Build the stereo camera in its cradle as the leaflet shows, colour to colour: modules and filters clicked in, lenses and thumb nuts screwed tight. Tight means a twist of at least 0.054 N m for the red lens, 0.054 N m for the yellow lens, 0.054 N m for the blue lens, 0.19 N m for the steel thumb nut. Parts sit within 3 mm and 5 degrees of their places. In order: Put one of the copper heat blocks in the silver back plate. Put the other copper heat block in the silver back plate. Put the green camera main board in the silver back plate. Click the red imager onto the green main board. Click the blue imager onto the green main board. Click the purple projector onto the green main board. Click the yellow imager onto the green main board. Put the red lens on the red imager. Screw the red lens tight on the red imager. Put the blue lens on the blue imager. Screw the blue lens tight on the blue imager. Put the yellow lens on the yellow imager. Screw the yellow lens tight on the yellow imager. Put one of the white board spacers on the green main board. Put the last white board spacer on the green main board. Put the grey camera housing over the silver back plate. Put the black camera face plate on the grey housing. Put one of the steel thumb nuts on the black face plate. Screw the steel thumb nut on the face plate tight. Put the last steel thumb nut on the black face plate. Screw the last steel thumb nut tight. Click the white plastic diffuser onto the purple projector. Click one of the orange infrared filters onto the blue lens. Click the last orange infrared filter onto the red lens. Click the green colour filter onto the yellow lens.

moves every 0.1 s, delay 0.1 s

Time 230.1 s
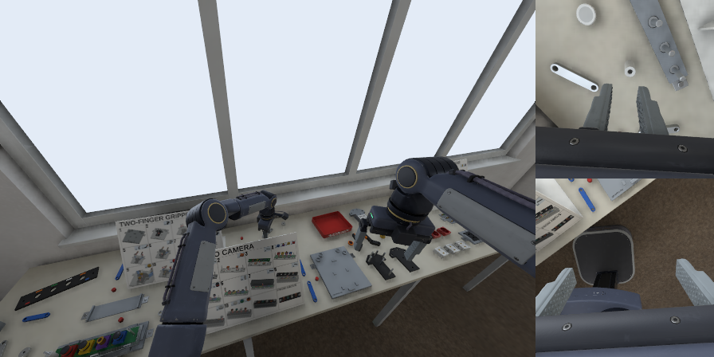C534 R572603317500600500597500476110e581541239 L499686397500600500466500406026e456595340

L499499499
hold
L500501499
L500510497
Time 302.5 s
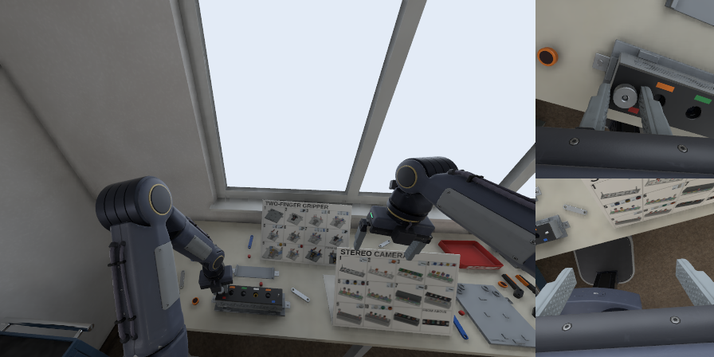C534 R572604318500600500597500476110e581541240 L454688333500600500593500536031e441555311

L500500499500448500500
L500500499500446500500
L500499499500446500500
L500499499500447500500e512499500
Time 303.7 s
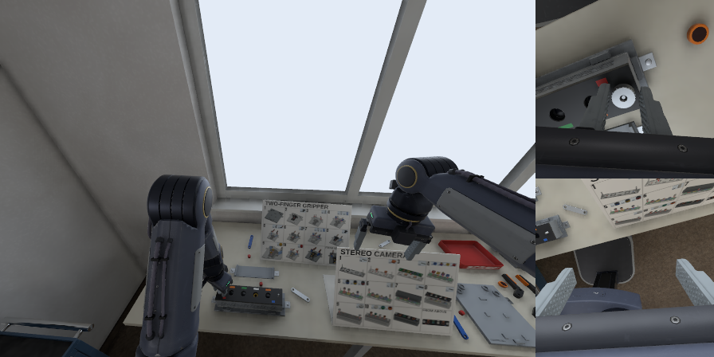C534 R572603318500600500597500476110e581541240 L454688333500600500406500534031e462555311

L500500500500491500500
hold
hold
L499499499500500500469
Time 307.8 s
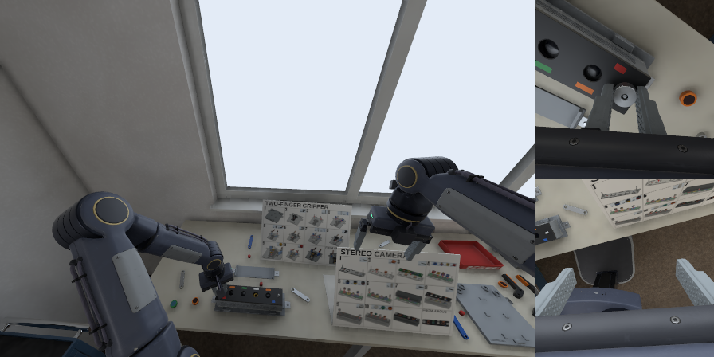C534 R572604318500600500597500476110e581541240 L454688333500600500401500483024e414566309

L499500498500554500500
L499500498500554500500
L499500499500549500500
L499500499500528500500
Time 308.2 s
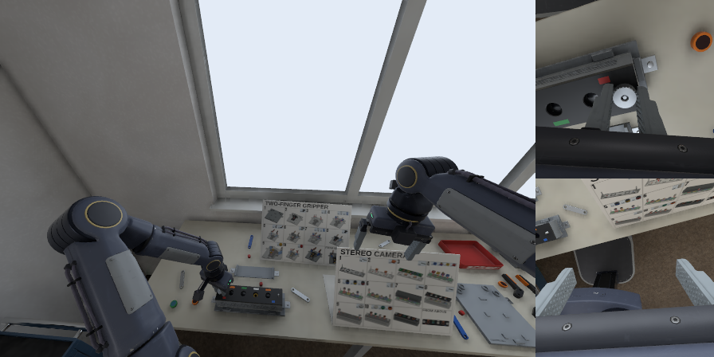C534 R572603318500600500597500476110e581541240 L454688333500600500419500559024e411569309

L500500499500510500500
hold
L500500499500501500500
hold
L500500499500501500514
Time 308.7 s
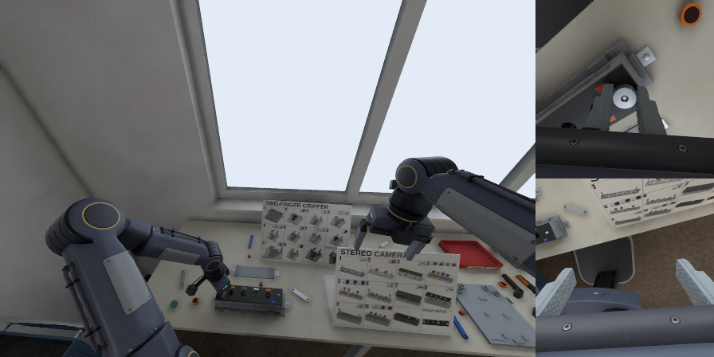C534 R572604318500600500597500476110e581541240 L454688333500600500430500571023e410569309

L500500499500501500511
hold
hold
L500498499
L500489499
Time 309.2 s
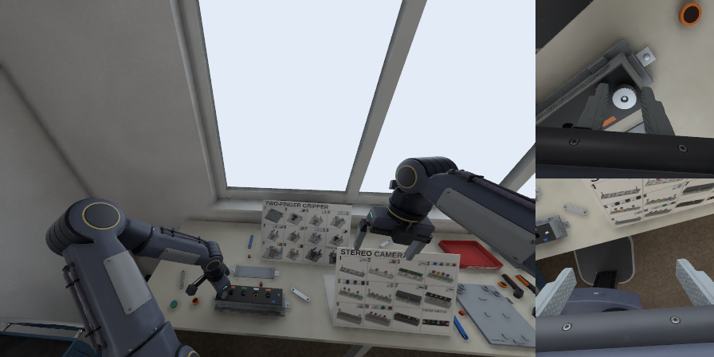C534 R572603318500600500597500476110e581541240 L454689333500600500430500572034e410569309

L501482498500499500500
L506484497500494500500e501492492
L513488496500488500500
L516488496500478500500
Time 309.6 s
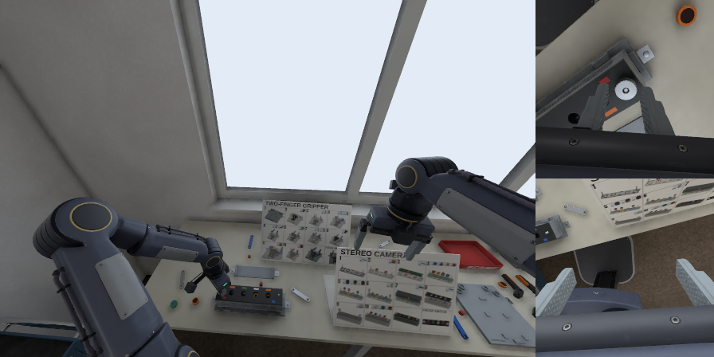C534 R572603318500600500597500476110e581541240 L456683333500600500426500567034e412565306

L514484499500471500500
L500478508500470500500
L483475517500473500500
L466475524500478500500
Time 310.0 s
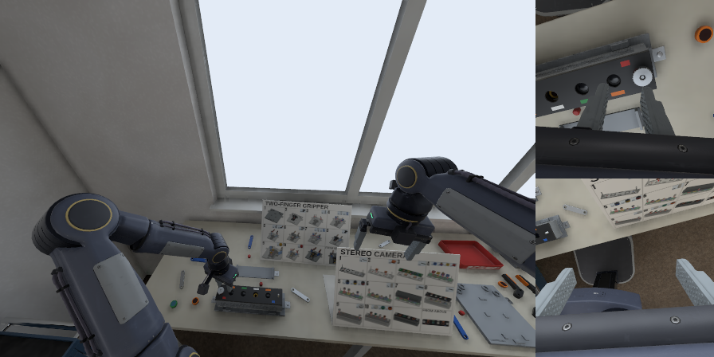C534 R572604318500600500597500476110e581541240 L458675335500600500405500532034e414559300

L457478528500483500500
L452483529500487500500
L450488530500488500500
L448495530500488500500
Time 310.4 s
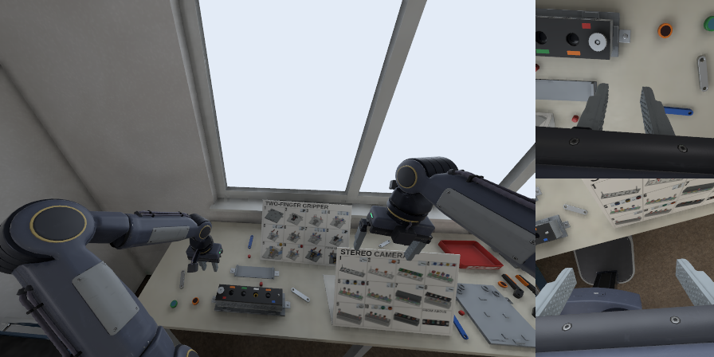C534 R572604318500600500597500476110e581541240 L439666347501600500400501507034e410558294

L449500528501488501500
L454505525501488501500
L462509521500489501500
L475511514500492500500
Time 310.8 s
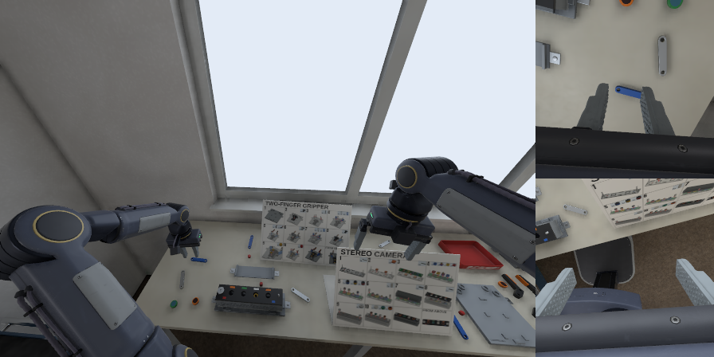C534 R572604318500600500597500476110e581541240 L418667360501600500401501489034e405564297

L486509507501495500500
L495504502501498501500
L499500500
hold
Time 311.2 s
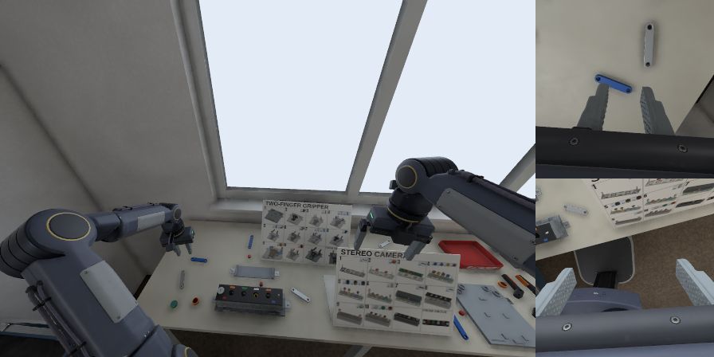C534 R572604318500600500597500476110e581541240 L413670363500600500402500482034e404567299

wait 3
L501499499
hold
L501499499
hold
hold
B500499500
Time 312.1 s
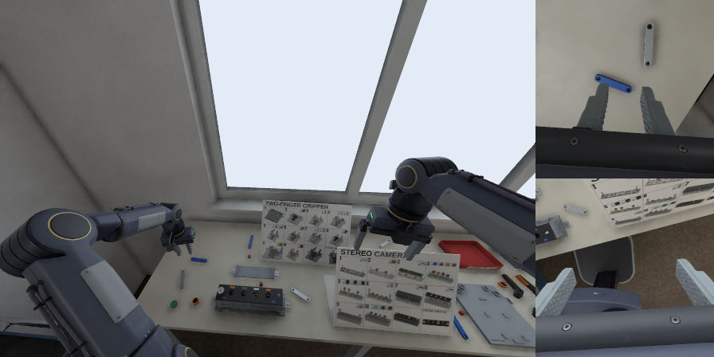C534 R572604318500600500597500476110e581541240 L413670363500600500402500482034e404567299

B502493497
B504481492
B507468486
B510456482
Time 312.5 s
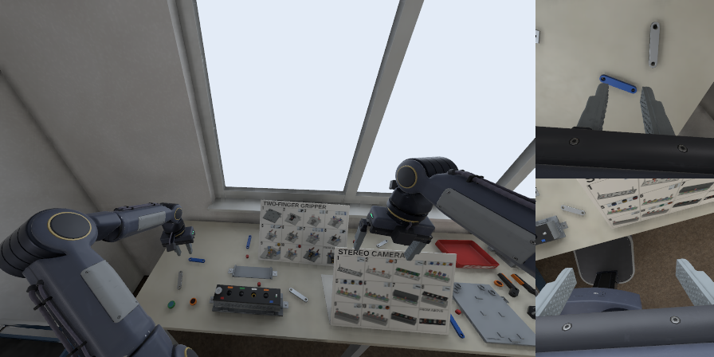C534 R573603318501600500597499476110e585541239 L414671363501600500402500482034e409567300

B511448479
B512442476
B513441474
B513441474
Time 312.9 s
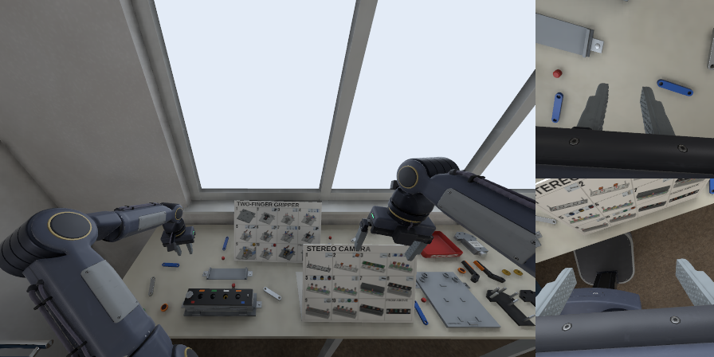C534 R573604318500600500597500476110e585541239 L413670363500600500402500482034e408567300

B512444476
B511448478
B509457482
B507468487
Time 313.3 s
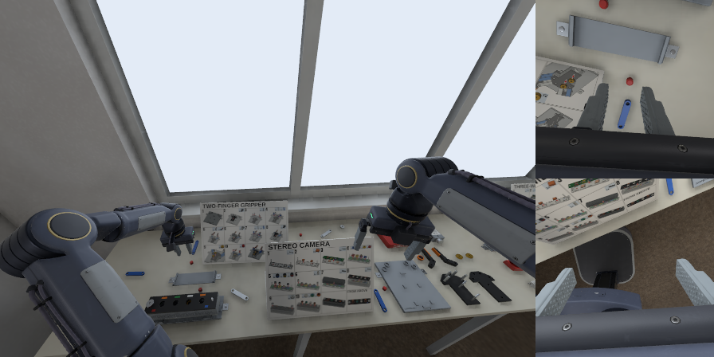C534 R572604318500600500597500476110e582541239 L412670363500600500402500482034e405567299

B505480491
B502491496
B503492496
B508483492
